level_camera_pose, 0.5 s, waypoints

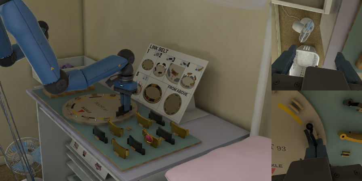R -33 587 1382, 0 100 0, 79 0 -61, 7. L -507 551 1856, 0 100 0, 57 0 -82, 94. Base. Camera 648, 1 34 94, 100 -2 0
R492647595500600500579500439007 L373638714500600500557500418094 B500500500

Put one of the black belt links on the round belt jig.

R492648595500600500579500439000
